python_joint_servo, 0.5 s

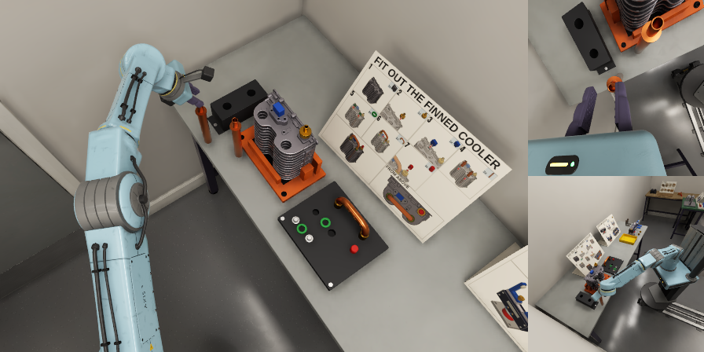R joints -29 61 -17 45 -37 79 -122, 755 198 215, 30 -40 -87, -81 -59 0, 29. Torso joints 577. Base. Camera 233 -139 1081, 40 12 -91, 30 -95 0
arm.servo_j([-0.512, 1.073, -0.304, 0.792, -0.653, 1.382, -2.129])
arm.gripper.move(0.029)
torso.move(0.577)
base.move(0.000, 0.000, 0.000)

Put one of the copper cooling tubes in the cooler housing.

arm.servo_j([-0.535, 1.105, -0.345, 0.841, -0.587, 1.296, -2.081])
